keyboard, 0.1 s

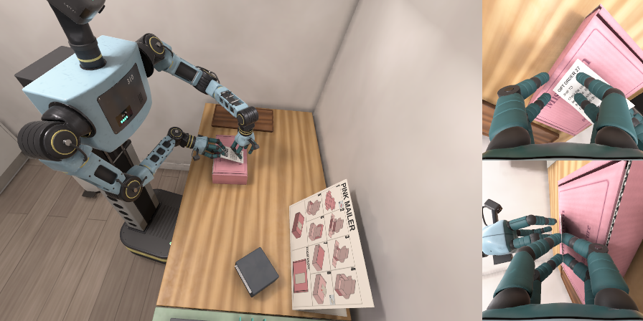R -37 833 692, 92 38 -1, -38 92 0, 0, tips 18 -7 131, 19 5 131, -19 6 131, -19 -6 130. L 63 839 700, -1 100 1, -82 0 -57, 38, tips 19 27 131, 19 -27 131, -19 -27 131, -19 27 131. Base. Camera 950, 5 79 61, 100 -6 0

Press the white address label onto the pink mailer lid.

R> a1 f2 j1 L> f4
